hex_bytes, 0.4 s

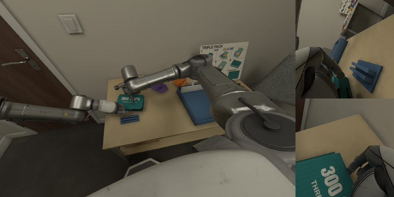R -132 535 448, 14 97 -20, -52 24 82, 59, tips 10 0 134, 17 102 136, 7 47 81, -11 43 71. L -166 549 336, 43 83 36, -90 35 27, 50, tips 11 -6 134, 16 -97 136, 7 -47 80, -11 -44 71. Base. Camera 587, 0 78 63, 100 0 0

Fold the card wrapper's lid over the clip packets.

81C8048856988148197788008008007F38027F7800800800800800800800800800800800800841800800800800800800800800800800800800800800800
